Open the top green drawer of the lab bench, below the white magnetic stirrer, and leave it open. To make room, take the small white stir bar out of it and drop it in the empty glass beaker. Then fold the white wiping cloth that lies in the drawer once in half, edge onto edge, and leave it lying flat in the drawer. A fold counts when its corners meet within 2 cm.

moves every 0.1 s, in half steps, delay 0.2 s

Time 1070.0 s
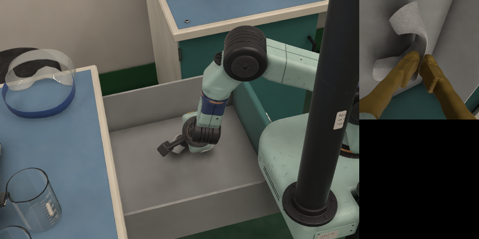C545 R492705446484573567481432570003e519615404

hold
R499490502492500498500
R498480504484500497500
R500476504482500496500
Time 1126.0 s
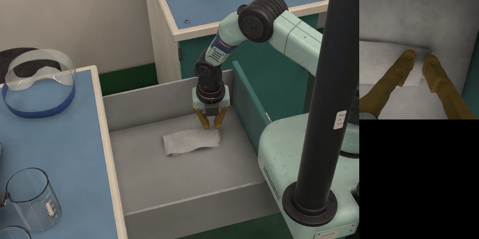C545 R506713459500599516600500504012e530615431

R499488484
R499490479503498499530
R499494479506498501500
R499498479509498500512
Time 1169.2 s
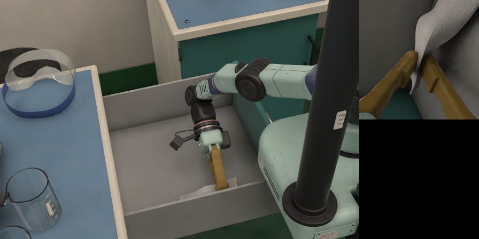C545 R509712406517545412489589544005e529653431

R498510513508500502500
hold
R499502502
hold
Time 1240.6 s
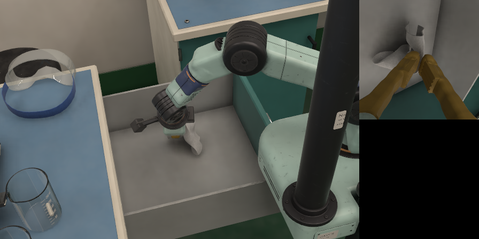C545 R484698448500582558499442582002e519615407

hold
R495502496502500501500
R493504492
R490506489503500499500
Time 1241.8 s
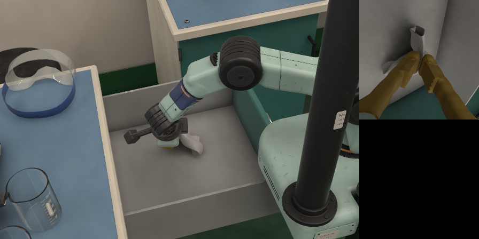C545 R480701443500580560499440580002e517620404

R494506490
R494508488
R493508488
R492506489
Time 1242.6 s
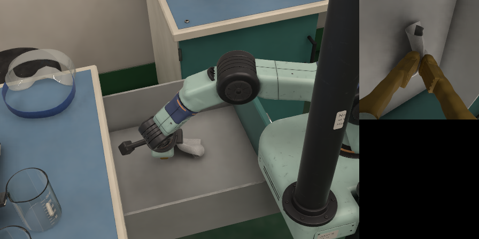C545 R477704439500579561499439579002e515625401

R498508490
R496508489
R496508489
R494506488
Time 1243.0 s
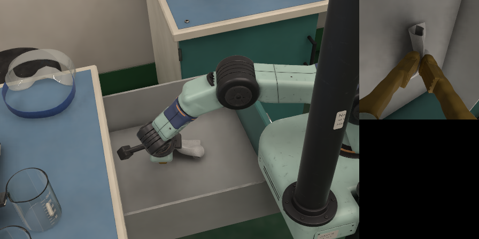C545 R477705437500579561499439579002e515626399

R494504488
hold
hold
hold
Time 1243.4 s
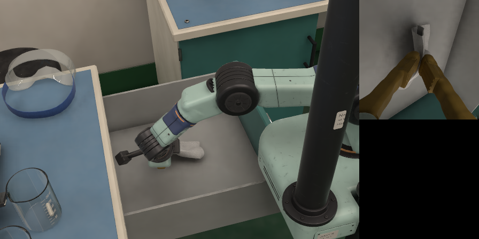C545 R475706434500579561499439579002e515629398

R499494502492498503500
R497488501482496505500
R498486504477496507500
R499488506477496507500
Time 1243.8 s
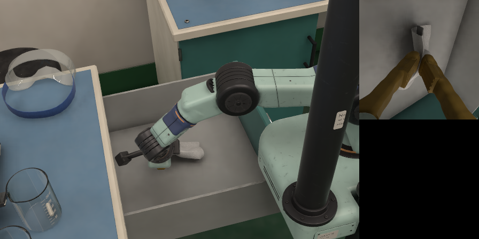C545 R475706434499580560499440580002e515627398

R499488506478496505500
R500486504478496505500
R500486504478496505500
R502486505478496505500
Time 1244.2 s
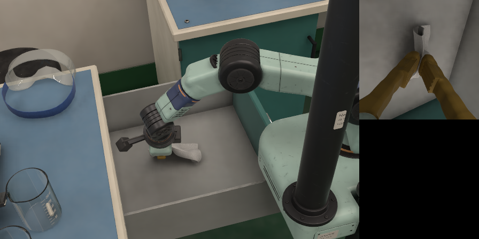C545 R475704435494589546498454589002e517619404

R502486505479494508500
R502486505480494510500
R501484507481494511500
R501484507483494512500
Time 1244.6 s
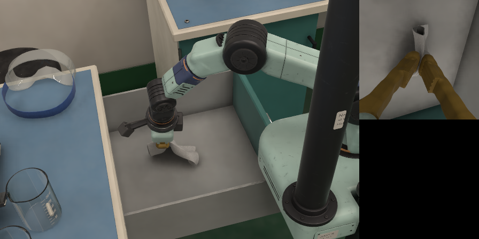C545 R475701436489595530497469595002e520614409

R504484506484494515500
R506484507485494517500
R505484509487494518500
R505484509490494517500
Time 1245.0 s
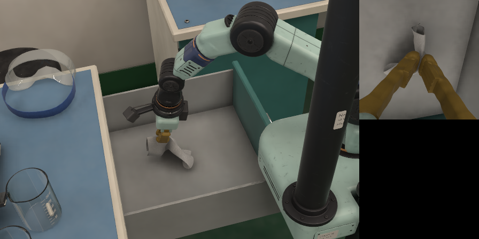C545 R475698437479596517495481598002e524608414

R505484509490494517500
R505482509489494519500
R505480509489494519500
R505480509490494517500
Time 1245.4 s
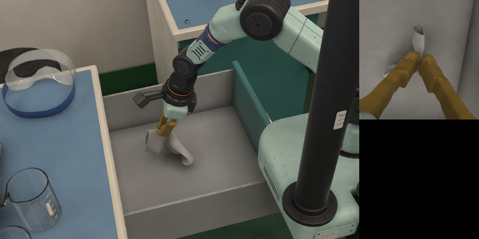C545 R476694439466594508492489599002e529604418

R504478511491494518500
R505480513493494519500
R507478517495496520500
R509478518495496520500
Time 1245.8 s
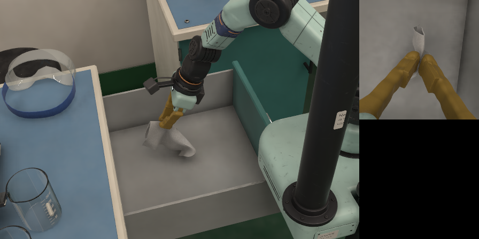C545 R477690441454589499490495599002e533601422

R509478518496496518500
R507478519496496518500
R507478519497496516500
R508478520498498514500
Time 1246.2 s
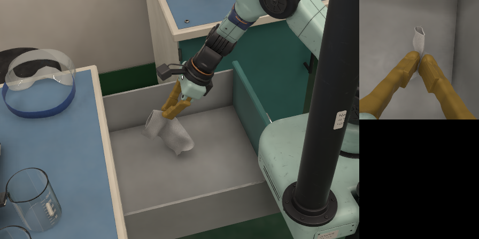C545 R479686445442581495487497599002e538599425

R509480522498498513500
R510482525500498509500
R509484527503498508500
R509488527504498506500
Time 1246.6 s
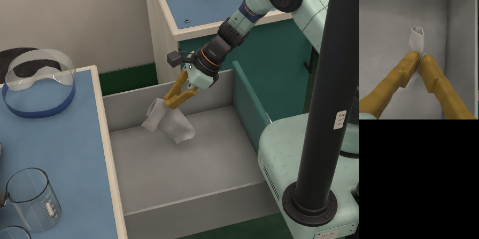C545 R481681449434574492486498599002e542599428

R509490528503496504500
R508488530503498504500
R508486530503498504500
R507486528503498504500
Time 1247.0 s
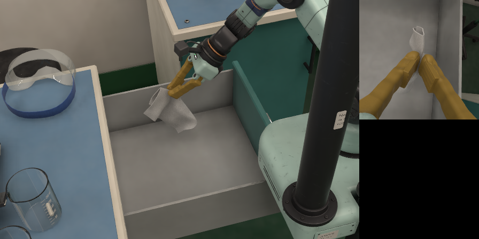C545 R482678455431571492484496599002e544599431

R505492518
hold
R500500500502500501500
hold
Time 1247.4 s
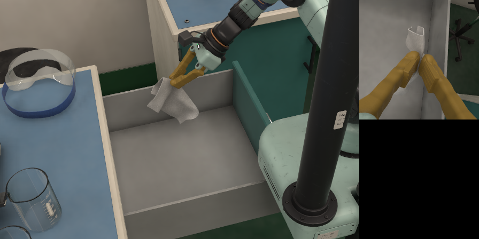C545 R484676460429570492482494598002e546600433

hold
hold
hold
hold
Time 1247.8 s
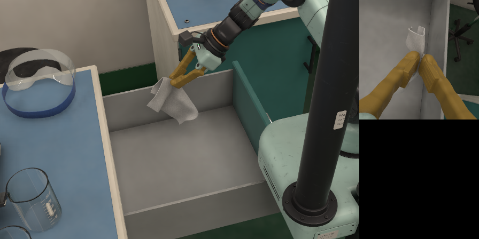C545 R484676460429570492482493598002e546600433

hold
hold
hold
hold
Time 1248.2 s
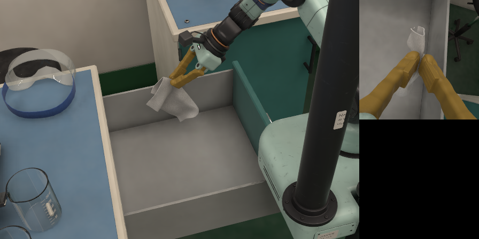C545 R484676460429570492482493598002e546600433

hold
hold
hold
hold
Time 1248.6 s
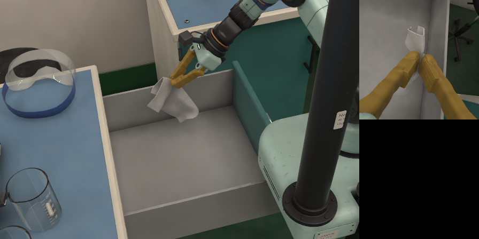C545 R484676460429570492482493598002e546600433

hold
hold
R496510503498500499500
R493520506
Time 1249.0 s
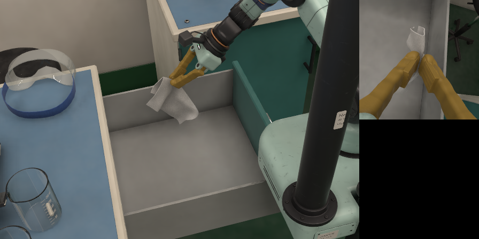C545 R484676460429570492482493598002e546600433

R493524506501500498500
R495520506504500497500
R495516515504500497500
R495516515503500495500
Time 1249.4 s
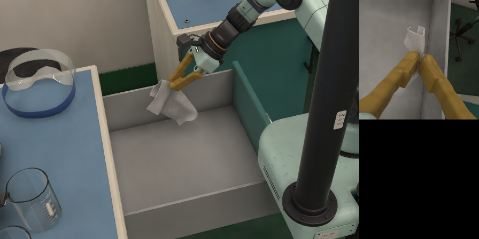C545 R483679461429570492482494598002e545602434

R504530478507502490500
R514546429511502485500
R517552404513504477500
R513548407514504471500
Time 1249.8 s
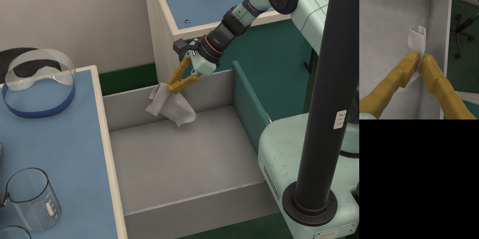C545 R482684462432573494482491598002e543604435

R507540424514504467500
R502532444513504468500
R501518470507502481500
hold
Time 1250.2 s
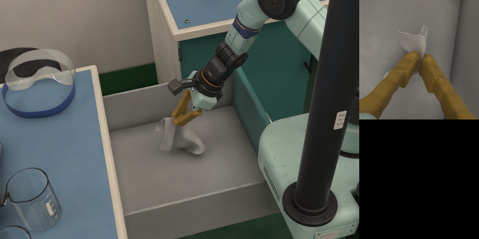C545 R484693443447585504483484597002e536600424

hold
hold
hold
hold
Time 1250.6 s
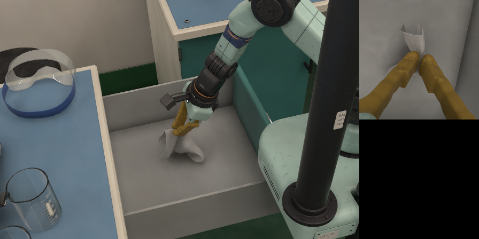C545 R485696440455589508482482597002e534600420

hold
hold
hold
hold
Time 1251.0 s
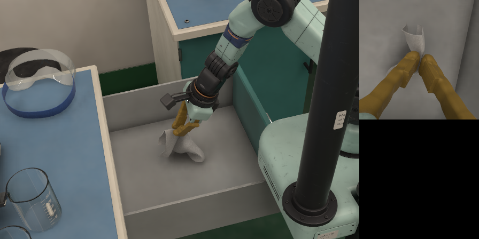C545 R485696439455589508482483597002e534600420

hold
R498500499499500497500
R499500497498500495500
R497500496496502494500
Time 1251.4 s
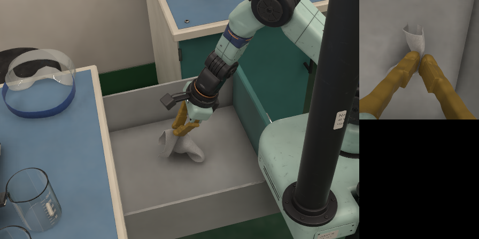C545 R485696439455589508482483597002e534600420

R496498498495502491500
R496498498494502490500
R498500499496504489500
R498500499494504488500
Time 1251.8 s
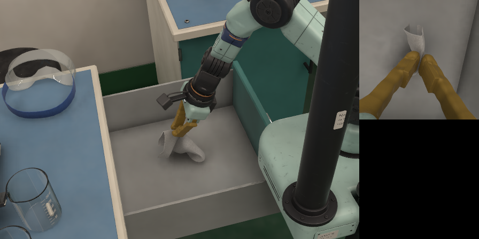C545 R484695439459591506482486597002e533600420

R498500499495504487500
R498500499498504486500
R498500499499504484500
R497500501499504484500
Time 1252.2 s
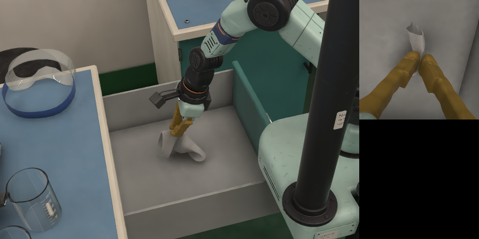C545 R483695439467594503484491598002e532602419

R497500501501504485500
R498502499502504486500
R499502497504506486500
R499502497506506487500
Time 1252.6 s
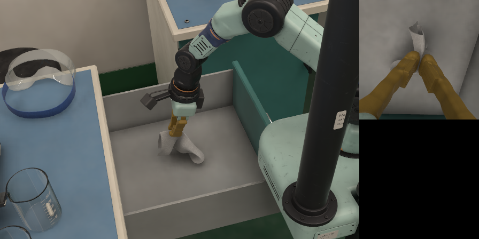C545 R483696439478597504485493599002e529604419

R497500496508504488500
R497500496511504490500
R497502496512506493500
R497502496512506493500
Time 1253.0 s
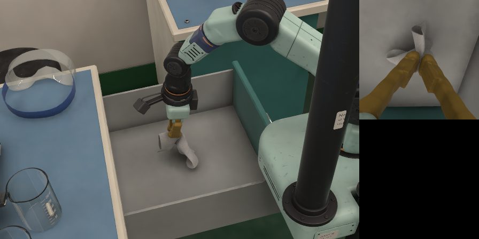C545 R482696438487599509488490599002e526607416

R496502498512504493500
R496500498512504493500
R498500499514504493500
R499502497513504495500
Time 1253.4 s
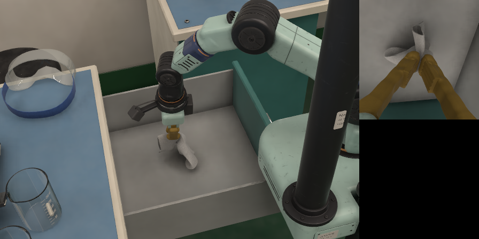C545 R482696437494598518491481598002e524608413

R499502497514504498500
R500502496516504499500
R498502495516504499500
R498502495515504501500
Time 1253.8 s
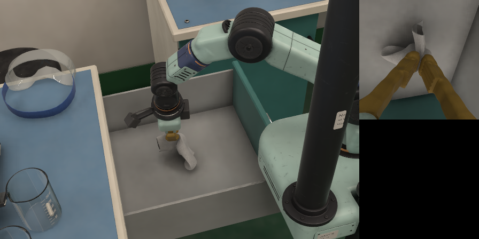C545 R481696437498596528493472596002e522610410

R498502495515502501500
R498502495515502501500
R499502497517504501500
R499502497517504501500
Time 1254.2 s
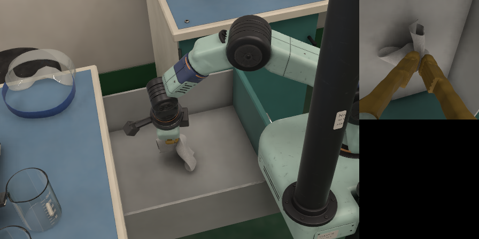C545 R481697436499592539495461592002e520611406

R498502495516502499500
R497502496516502499500
R496502498513502500500
R498500499508502502500
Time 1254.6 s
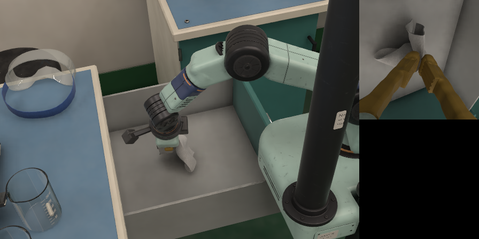C545 R481697435499587550498450587002e519614402

hold
hold
hold
hold
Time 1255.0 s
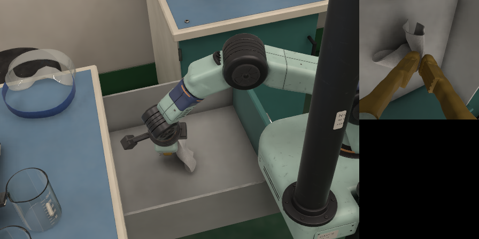C545 R480697435500583555499445583002e518616400

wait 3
R498502495
R494506490503498499500
R492508489
R494510490502498501500
